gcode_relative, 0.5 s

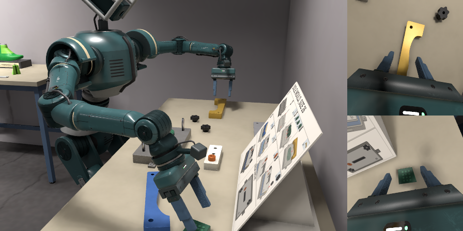R 645 -485 65, 48 2 -88, 5 -100 1, 78. L 395 387 87, 9 -35 -93, -97 -23 -1, 59. Base. Camera 869 -1013 484, -44 84 -33, 89 46 -2

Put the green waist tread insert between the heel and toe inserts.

T1 G91 G1 X0.1 Y2.8 Z-36.4 A0.0 B0.0 C-0.5 S78.3
